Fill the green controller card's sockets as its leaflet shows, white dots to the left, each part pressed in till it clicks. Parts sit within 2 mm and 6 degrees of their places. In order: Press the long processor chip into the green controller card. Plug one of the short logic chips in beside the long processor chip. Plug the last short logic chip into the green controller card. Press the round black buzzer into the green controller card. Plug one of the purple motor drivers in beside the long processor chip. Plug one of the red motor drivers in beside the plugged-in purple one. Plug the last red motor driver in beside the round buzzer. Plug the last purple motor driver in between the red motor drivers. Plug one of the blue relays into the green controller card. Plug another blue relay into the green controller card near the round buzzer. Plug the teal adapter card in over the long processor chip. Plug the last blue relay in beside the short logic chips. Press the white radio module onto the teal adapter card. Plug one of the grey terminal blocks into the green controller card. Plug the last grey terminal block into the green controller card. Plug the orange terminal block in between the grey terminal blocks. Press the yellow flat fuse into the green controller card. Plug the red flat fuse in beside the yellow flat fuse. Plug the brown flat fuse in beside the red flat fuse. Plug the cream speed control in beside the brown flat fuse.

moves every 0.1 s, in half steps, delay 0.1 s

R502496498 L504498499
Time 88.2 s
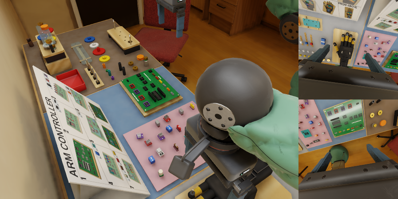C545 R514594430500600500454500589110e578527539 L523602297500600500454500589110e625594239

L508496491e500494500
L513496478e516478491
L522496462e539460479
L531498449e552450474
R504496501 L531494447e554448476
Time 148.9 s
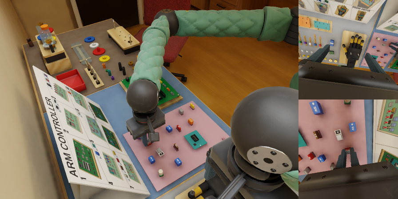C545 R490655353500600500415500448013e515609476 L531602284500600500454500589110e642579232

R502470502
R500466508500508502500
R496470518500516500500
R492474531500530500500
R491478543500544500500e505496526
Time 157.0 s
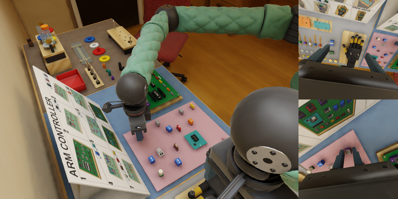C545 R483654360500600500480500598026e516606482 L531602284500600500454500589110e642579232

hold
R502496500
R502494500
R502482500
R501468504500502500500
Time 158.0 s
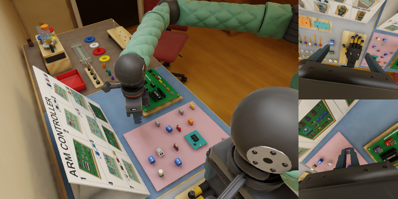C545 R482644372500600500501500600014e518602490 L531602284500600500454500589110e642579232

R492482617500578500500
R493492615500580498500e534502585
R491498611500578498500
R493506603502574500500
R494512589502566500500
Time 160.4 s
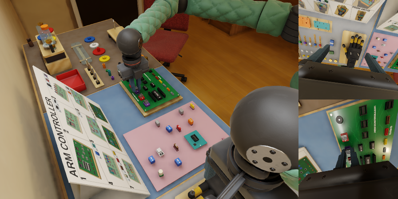C545 R479650413500600500587500549014e534605527 L531602284500600500454500589110e642579232

R504506499
R504502499
R504500499
hold
hold
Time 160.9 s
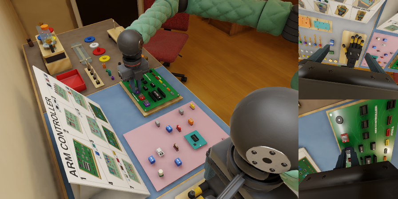C545 R478650413500600500587500550014e534604527 L530602284500600500454500589110e641579232

R504500499500500500515
R504500499500500500508
hold
hold
R502492498
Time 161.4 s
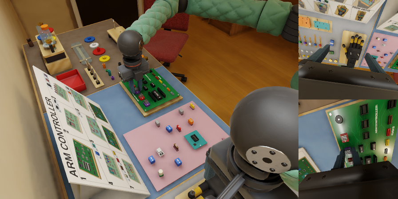C545 R479651412500600500587500550022e534605527 L530602284500600500454500589110e642579231

R502480498
R503468495
R508466471
R514472444500500500504
R520480414
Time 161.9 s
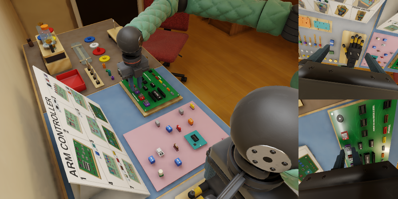C545 R479646410500600500587500549022e533603525 L531602284500600500454501589110e642579231

R523486397e455494411
R525492387e454490398
R525496387
R525500387
R525500387
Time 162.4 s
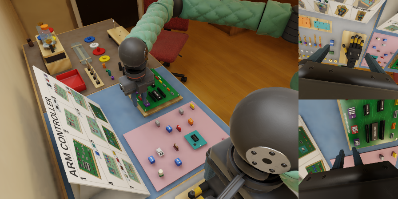C545 R484644385500600500587500549026e523601505 L530602284500600500454500589110e641579232

R525504387e468500389
R525506389
R523506386
R525510391
R523512399e485508393
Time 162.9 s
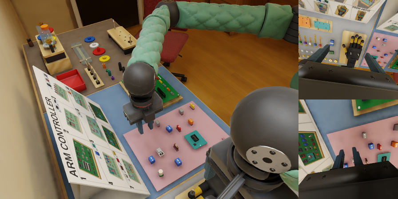C545 R490646356500600500587500549026e516601479 L531602284500600500454500589110e641579232

R520514414
R515514440
R510516461
R504508482
hold
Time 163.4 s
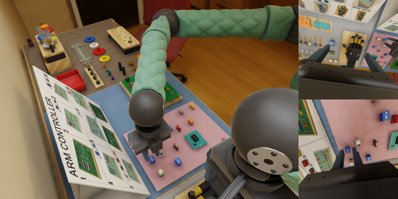C545 R494650336500600500587500549026e514602461 L531602283500600500454500589110e642579232

R502496502
hold
hold
hold
R502498502
R501498504
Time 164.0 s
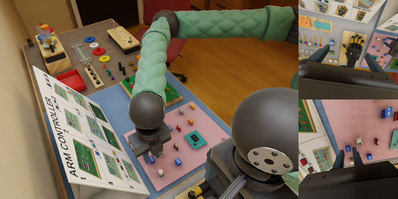C545 R494651335500600500587500550026e513603460 L531602283500600500454500589110e642579232

hold
hold
hold
R500504502
R500510502
R500514502
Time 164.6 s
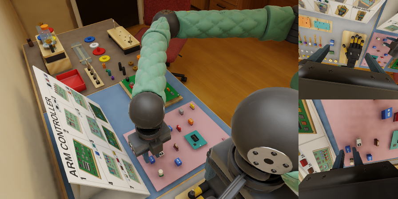C545 R494651335500600500587500550026e513603461 L531602283500600500454500589110e642579232

R502514500
R502510500
hold
hold
R502496502500500500482
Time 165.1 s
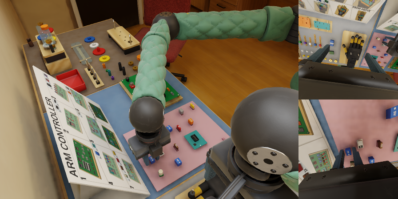C545 R494654335500600500587500550026e513605461 L531602283500600500454500589110e642579232

hold
hold
hold
R502494500
R502482500
R501468504
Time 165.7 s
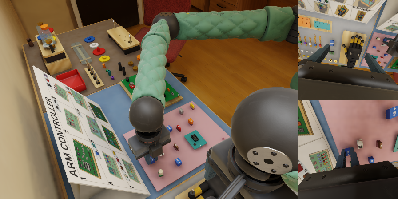C545 R494654335500600500587500550014e513605461 L531602283500600500454500589110e642579232

R499462524e501486513
R496462550
R494466580
R492470600
R489478612e514500593
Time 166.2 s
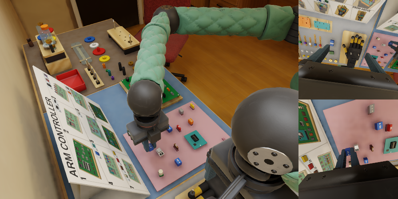C545 R493646347500600500587500550014e515601475 L531602283500600500454500589110e642579232

R489482612e517496587
R489484612
R491488611
R489488612
R489490610
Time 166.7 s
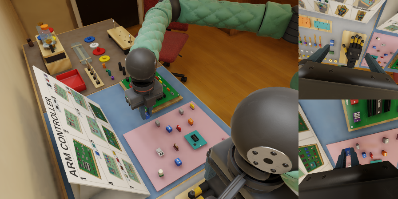C545 R490642374500600500587500550014e520600497 L531602283500600500454500589110e642579232

R489492612e532506580
R489494610502498500500e536504581
R488498608e538504575
R488500608
R488502610
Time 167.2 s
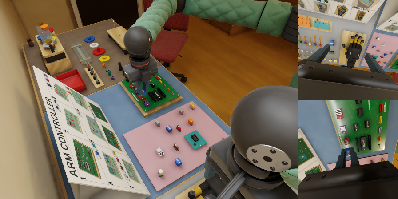C545 R486642402500600500586500550014e530601521 L531602284500600500454500589110e642579232

R488504608
R492508596
R496512579
R498516557
R499516536
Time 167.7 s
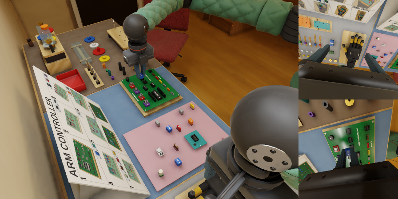C545 R483644428500600500586500550014e543604540 L531602284500600500454500589110e642579232

R501508516
hold
hold
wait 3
R503496496
hold
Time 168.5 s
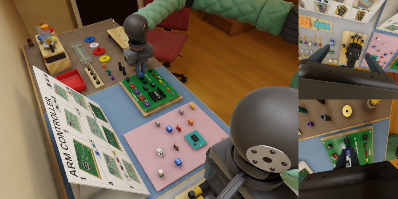C545 R483647433500600500586500550014e545605543 L530602284500600500454500589110e641579232

hold
hold
R504502501
R506508501e495496493
R506514501e495502495
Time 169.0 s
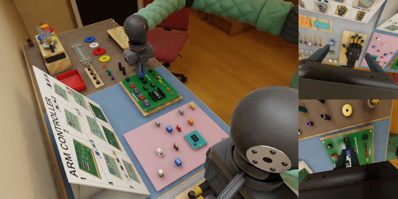C545 R483647433500600500586500550014e545605543 L531602284500600500454500589110e642579232

R504514501e493508493
R502516500e493508493
R502514498e493508493
R504506499e492504490
R504500499
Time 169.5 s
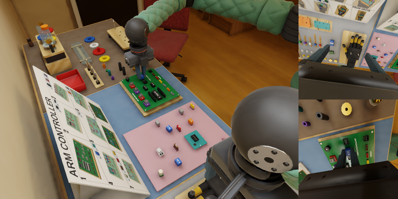C545 R483650433499600500586500550014e546606543 L531602284500600500454500589110e642579231

hold
hold
hold
R504500501500500498514
R504500501500500498509
hold
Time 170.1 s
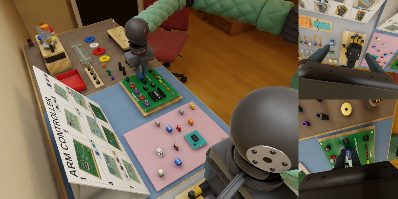C545 R483650433500600500586500550027e546605543 L531602284500600500454500589110e642579232

hold
R502494498
hold
R502492498
R502480498
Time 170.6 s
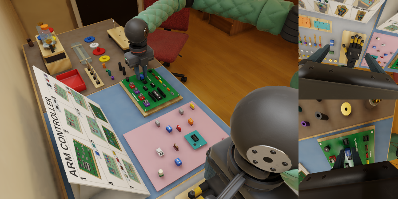C545 R483650433501600500586499550023e546605543 L531602284500600500454500589110e642579232

R505468495
R512466474
R521472449500500502503
R530480423500498500500
R538488408e452492435
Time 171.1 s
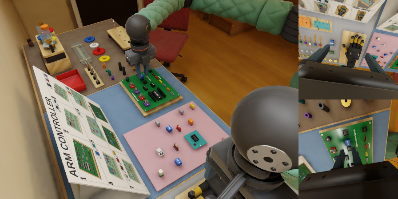C545 R486644426500600500586500550026e543604540 L531602284500600500454500589110e642579231

R541494400500496500500e448492424
R541496400e450498424
R541498402500496500500e453498423
R541500402500494500500
R541504402500494500500
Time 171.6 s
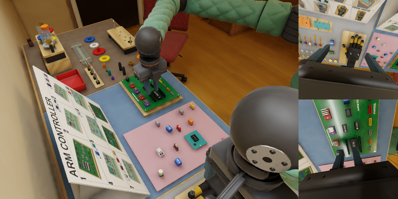C545 R496644400500600501585499553026e532602523 L531602284500600500454500589110e641579232

R541504400500494500500
R541508400e459504410
R539512402498496502500e464504409
R534514413498496502500e470502416
R529514426500496500500
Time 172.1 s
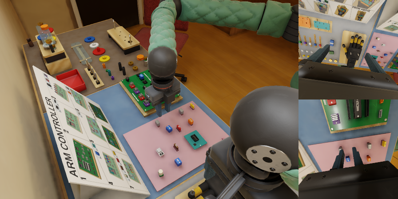C545 R506647373500600500582500557026e521602499 L531602284500600500454500589110e641579232

R523512446
R515514466500498500500
R507508487
hold
hold
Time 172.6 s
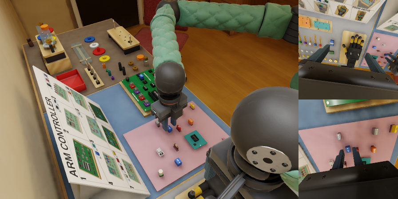C545 R509650365500600501581500558026e518603491 L531602284500600500454500589110e641579232

hold
hold
R502498500
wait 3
R502504500
R502510500500502500500
R502516500
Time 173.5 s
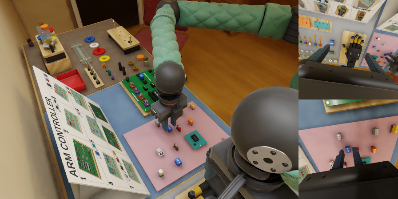C545 R509652365500600501581500558026e518604491 L531602284500600500454500589110e641579232

R502514500
R502510500
R502502500500500500482
hold
hold
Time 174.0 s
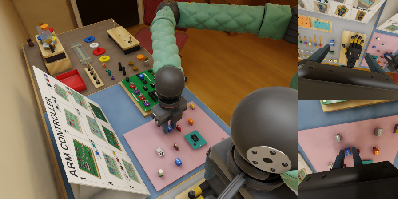C545 R509654365500600501582499558015e518605491 L531602284500600500454500589110e641579232

hold
R502494500
R502476500
R502458502500498500500
R497456516500492500500
R492466531500482500500
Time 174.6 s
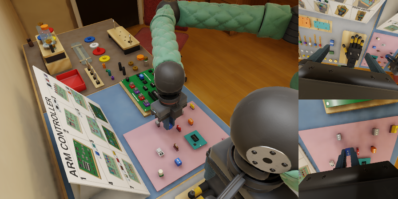C545 R509649365500600500581499559014e518603491 L531602284500600500454500589110e641579232

R484474548500462500500
R478478557500446500500e513496544
R475482562500434500500
R474484564500428500500
R476488565500426500500
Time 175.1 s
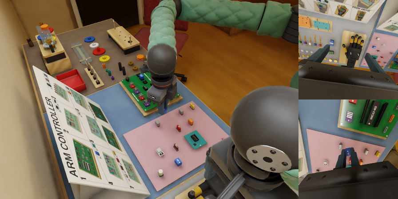C545 R504644379500600500549500587014e522601502 L531602284500600500454500589110e641579232

R477488563500426500500
R477488563500426500500e518502541
R476488567500424500500
R478490567500424500500
R478494567502424500500
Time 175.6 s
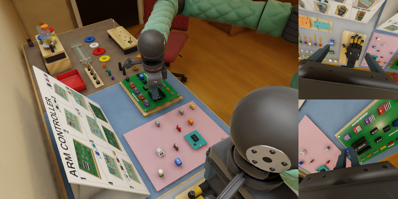C545 R497642396500600500483500599014e528602516 L531602284500600500454500589110e641579232

R477492563502426502500
R475492562500426502500e520502533
R477494563500426500500e521504535
R476496565500426500500e522502533
R476496567502424500500
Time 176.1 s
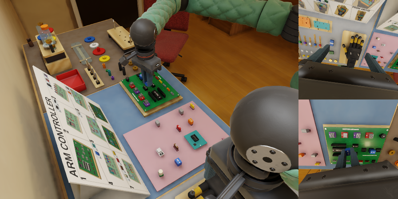C545 R491641414500600500425500567014e535603529 L531602284500600500454500589110e642579232

R476494567502424500500
R479498563500426500500
R478500565500424500500
R480500557500424502500
R482500549500426502500e516500520
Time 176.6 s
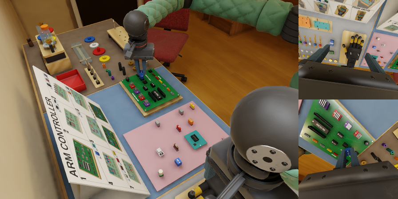C545 R484641431500600500400500505014e543605539 L531602284500600500454500589110e642579232

R485504542500430500500
R489504534502438500500
R493506523502454500500
R497506514500470500500
R499502506500486500500
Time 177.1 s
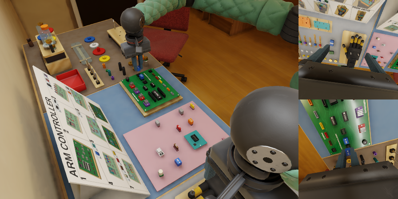C545 R480643440500600500412500453014e547606545 L531602284500600500454500589110e642579232

R502498502
hold
hold
R502504498
R502514498
R502518498
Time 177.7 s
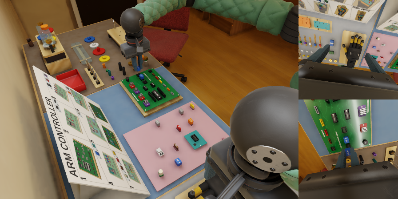C545 R479644441500600500413500450014e548606545 L531602284500600500454500589110e642579232

R500516498
R502516498
R502518498
R504518499
R502514500
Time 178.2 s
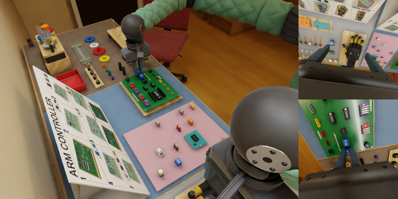C545 R479650440500600500413500450014e548607546 L531602284500600500454500589110e642579232

R502508500
R502502500500500500500
hold
hold
hold
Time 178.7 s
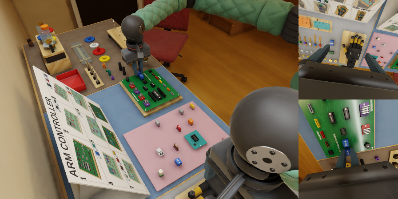C545 R479650440501600499413500450014e548608546 L530602284500600500454500589110e641579232

R502502500502500502515
R502502500502500500509
hold
R502498500
R504494501500500502500
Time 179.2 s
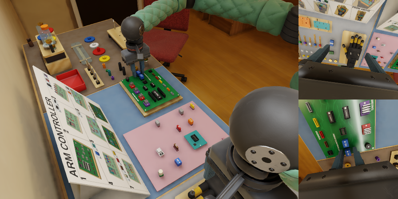C545 R479651440501600500413501450023e548608546 L530602284500600500454501589110e641579232

hold
R502492498
R503480496
R506466493
R517464475
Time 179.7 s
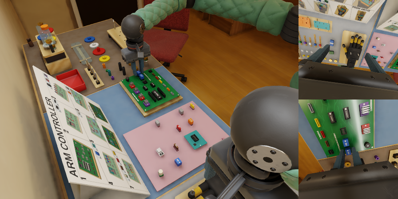C545 R479649440500600500413500450023e548608546 L530602284500600500454500589110e642579232

R531472451500500500504e474488468
R546482428
R555486411
R560492406
R560494406500502500500
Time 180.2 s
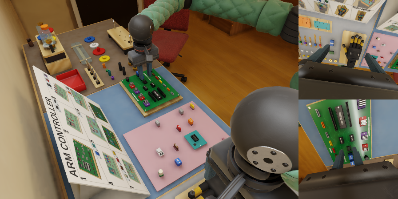C545 R489644424500600500413500450027e542605539 L531602284500600500454500589110e642580232

R560496406
R558498408500502500500e455498431
R558500406e454498425
R558500408e457498424
R561504404e456502415
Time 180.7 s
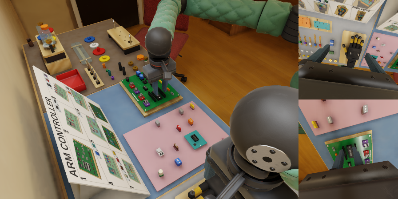C545 R504644400500600500413500451027e532604523 L531602284500600500454500589110e641579232

R559504404498502500500e457504410
R559504404e460504408
R558506406500502500500e462502406
R557508410
R558508408
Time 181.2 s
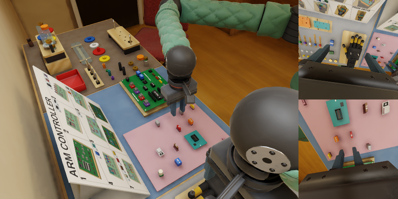C545 R519646375500600500412500452027e522604502 L531602284500600500454501589110e641579232

R552510419
R546512428498502500500
R531512449e487508442
R521512468
R511506486
